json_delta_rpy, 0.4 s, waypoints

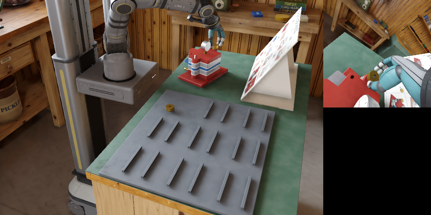R 440 179 123, 0 0 -100, 39 92 0, 35, tips 14 19 104, 18 66 105, 3 66 105. Base. Camera 728 -1112 657, -32 77 -55, 92 38 -1

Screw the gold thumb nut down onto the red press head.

{"arm": {"position": {"x": -1.9, "y": 0.9, "z": -0.2}, "rotation": {"roll": 0.1, "pitch": 0.0, "yaw": 0.0}, "grip": 0.49, "thumb": {"thumb_x": 1.0, "thumb_y": -4.6, "thumb_z": 0.2}, "index": {"index_x": 0.0, "index_y": 2.0, "index_z": 0.0}, "middle": {"middle_x": 0.0, "middle_y": 2.0, "middle_z": 0.0}}}
